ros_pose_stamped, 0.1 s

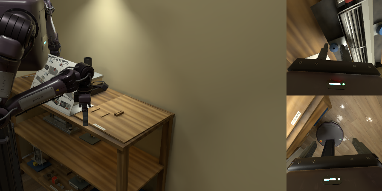R 288 -107 187, 0 0 -100, 0 -100 0, 110. L 96 753 76, 1 -1 -100, 98 22 0, 36. Base. Camera 284 -1176 776, 22 89 -41, 98 -21 6
right_pose: {position: {x: 0.2878, y: -0.1066, z: 0.1874}, orientation: {x: 1.000, y: 0.000, z: -0.001, w: 0.001}}
right_gripper: {position: 0.1100}
left_pose: {position: {x: 0.0957, y: 0.7534, z: 0.0763}, orientation: {x: 0.625, y: 0.780, z: -0.001, w: 0.005}}
left_gripper: {position: 0.0358}
base: {forward: 0.0000, left: 0.0000, turn_left: 0.000}

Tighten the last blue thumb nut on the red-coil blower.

right_pose: {position: {x: 0.2878, y: -0.1065, z: 0.1875}, orientation: {x: 1.000, y: 0.000, z: -0.001, w: 0.001}}
left_pose: {position: {x: 0.0954, y: 0.7534, z: 0.0759}, orientation: {x: 0.624, y: 0.782, z: -0.001, w: 0.005}}
base: {forward: -0.0001, left: 0.0002, turn_left: 0.000}
